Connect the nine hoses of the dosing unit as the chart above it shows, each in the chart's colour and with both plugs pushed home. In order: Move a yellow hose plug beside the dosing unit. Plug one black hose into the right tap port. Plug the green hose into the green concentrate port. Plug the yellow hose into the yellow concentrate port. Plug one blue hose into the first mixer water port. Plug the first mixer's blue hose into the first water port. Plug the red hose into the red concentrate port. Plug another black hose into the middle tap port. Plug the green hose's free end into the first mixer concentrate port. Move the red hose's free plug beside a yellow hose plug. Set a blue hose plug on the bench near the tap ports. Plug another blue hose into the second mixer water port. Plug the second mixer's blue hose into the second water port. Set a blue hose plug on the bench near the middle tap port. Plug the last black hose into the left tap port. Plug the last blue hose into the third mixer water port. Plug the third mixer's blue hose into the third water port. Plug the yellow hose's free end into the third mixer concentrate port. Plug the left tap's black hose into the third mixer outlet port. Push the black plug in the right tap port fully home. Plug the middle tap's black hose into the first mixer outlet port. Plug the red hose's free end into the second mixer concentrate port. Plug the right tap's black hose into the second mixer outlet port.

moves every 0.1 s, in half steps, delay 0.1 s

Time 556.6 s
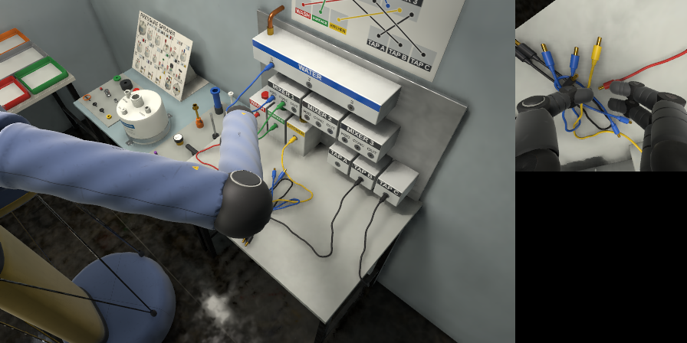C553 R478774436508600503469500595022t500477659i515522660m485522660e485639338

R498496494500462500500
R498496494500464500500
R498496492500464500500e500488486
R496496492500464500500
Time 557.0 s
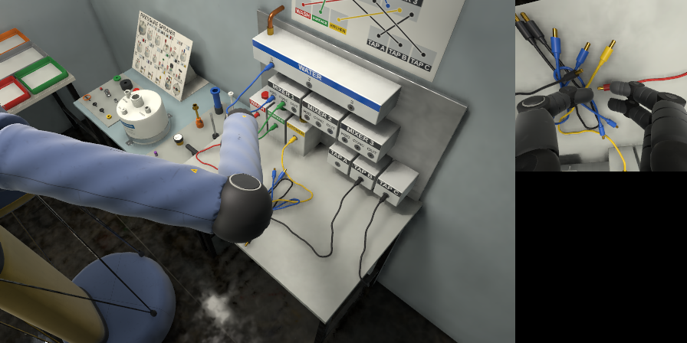C553 R478773435507600505444500583022t500477659i515522660m485522660e484638335

R496494494502464500500
R496496494500464500500
R498496492500464498500
R498496494500464498500
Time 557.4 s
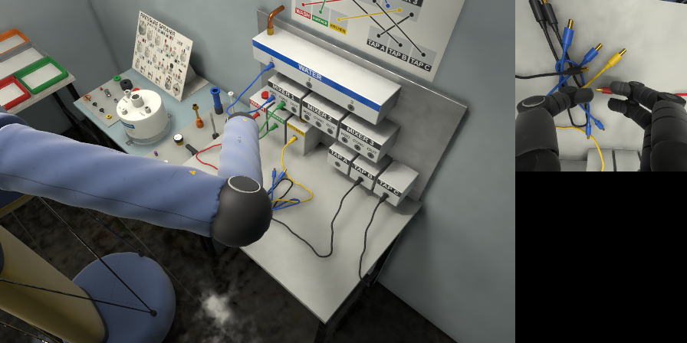C553 R478773433506600507424500565022t500477659i515522660m485522660e484636332

R498496492500464500500e500488490
R498496494500462500500
R498496494500462500500
R498496494500464500500
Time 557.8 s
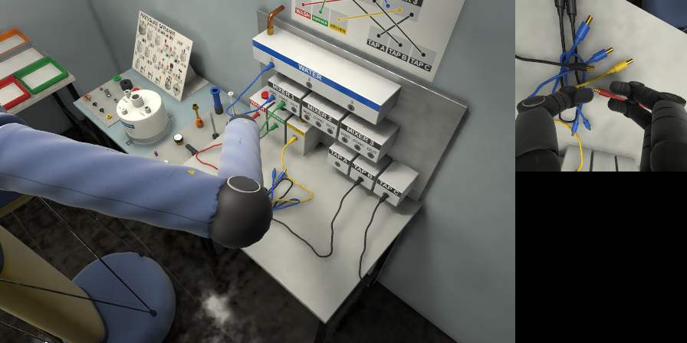C553 R478773431504600508409500541022t500477659i515522660m485522660e484634331

R498496494500464500500
R498496494500464500500
R498496494500464500500
R498496494500464500500e502490496
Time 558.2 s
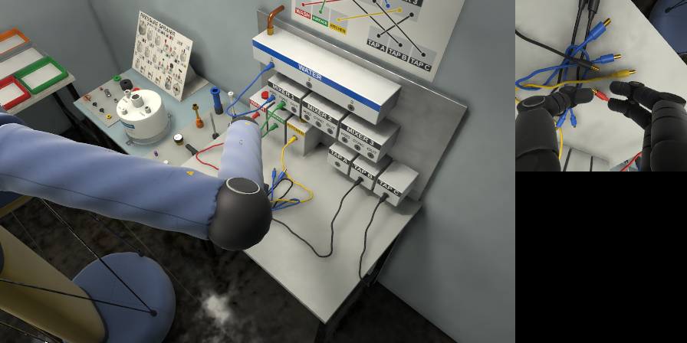C553 R478773430502600509401500515022t500477659i515522660m485522660e484632329

R498498494500464500500
R498496494500464500500
R498496492500464500500
R498496492500462500500
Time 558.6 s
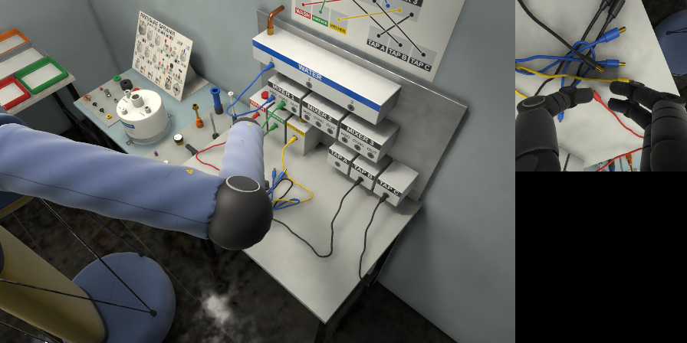C553 R478773429499600509401500488022t500477659i515522660m485522660e484631329

R496496492500462500500
R496496494500464500500e502490502
R498498494500464500500
R498498494500464500500
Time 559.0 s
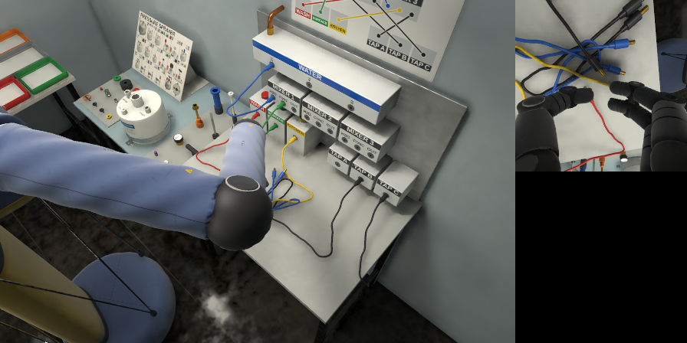C553 R478773427496600509408500461022t500477659i515522660m485522660e485629328

R496498494500464500500
R498496494500464498500
R498498494500464498500
R496498494500464500500
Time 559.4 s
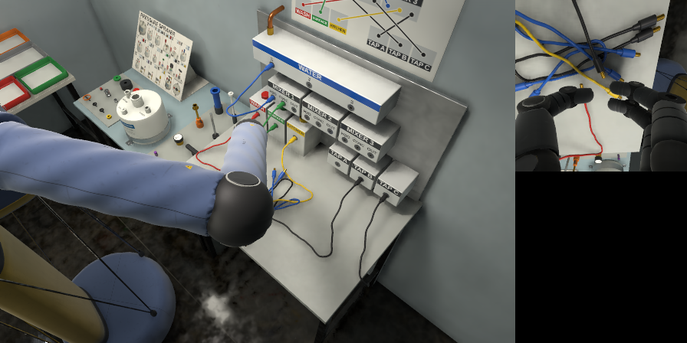C553 R478773426495600508422501438022t500477659i515522660m485522660e485628329

R496498494500462500500e504488510
R498498494500462500500
R498500494500464500500
R498500494500464500500
